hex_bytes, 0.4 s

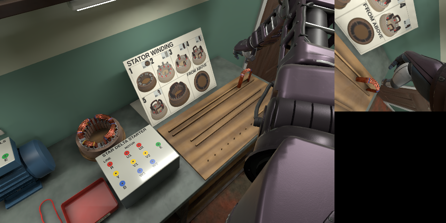R 314 493 749, 31 92 26, -65 1 76, 19, tips 12 17 105, 13 62 105, 6 37 63, -9 34 56, -18 33 50. Base. Camera 674, -3 74 67, 100 4 0

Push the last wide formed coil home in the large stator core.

5BD7E59088127A984BC30800800800800800800800800800800800800800800800800800800
